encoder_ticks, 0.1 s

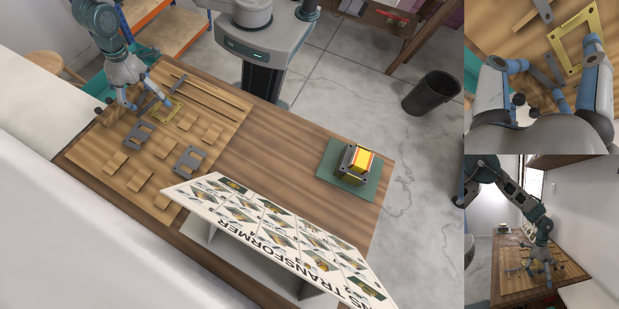R joints 77 -75 33 103 0 44 -13, 496 -171 40, 0 0 -100, 98 20 0, 72, tips 0 -45 158, 100 0 155, 0 46 158, -104 0 153. Torso joints 591. Base. Camera 758 335 617, -37 -21 -91, -51 86 1
2919,1190,2423,3223,2050,2545,1901,72,0,-45,158,100,0,155,0,46,158,-104,0,153,591,0,0,2048

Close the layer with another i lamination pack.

2916,1194,2401,3221,2050,2569,1900,57,0,-29,153,98,0,156,0,22,151,-99,0,155,591,0,0,2048
